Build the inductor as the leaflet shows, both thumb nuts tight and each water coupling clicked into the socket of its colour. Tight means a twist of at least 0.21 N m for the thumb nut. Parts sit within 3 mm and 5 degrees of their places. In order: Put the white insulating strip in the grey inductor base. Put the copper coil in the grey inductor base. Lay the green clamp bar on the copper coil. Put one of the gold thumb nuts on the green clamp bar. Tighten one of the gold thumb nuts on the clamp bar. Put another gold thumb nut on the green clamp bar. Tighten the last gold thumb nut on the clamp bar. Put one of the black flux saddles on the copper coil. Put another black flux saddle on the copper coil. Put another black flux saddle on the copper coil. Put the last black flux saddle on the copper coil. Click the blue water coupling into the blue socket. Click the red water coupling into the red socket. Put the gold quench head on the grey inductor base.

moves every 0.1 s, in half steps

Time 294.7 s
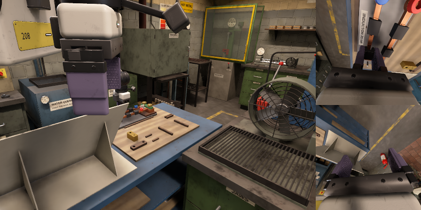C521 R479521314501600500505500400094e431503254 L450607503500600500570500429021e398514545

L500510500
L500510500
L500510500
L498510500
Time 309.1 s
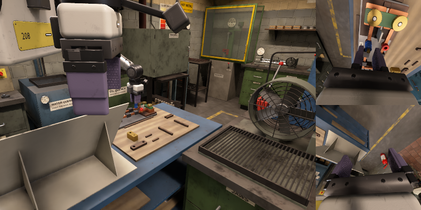C521 R479521314501600500505500400094e431503254 L467599520500600500570500429026e403511546

L496466494500500500510
L488474484
L482484474
L474496462
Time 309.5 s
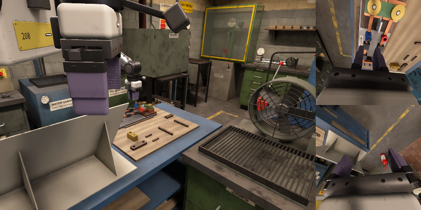C521 R479521314501600500505500400094e431503254 L464594515500600500570500429028e402507548

L469504450
L461510440
L457512431
L455512425
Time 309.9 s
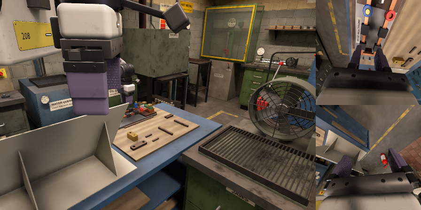C521 R479521314501600500505500400094e431503254 L456596502500600500570500429036e400509547

L453510423
L449508423
L449506423e486544482
L451506421
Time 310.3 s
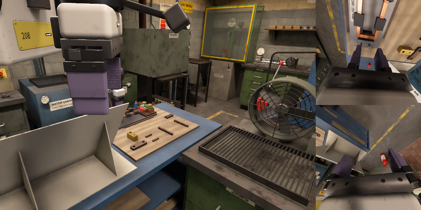C521 R479521314501600500505500400094e431503254 L445598485500600500570500429036e398517544

L451508419
L451508421
L449508423
L449508425
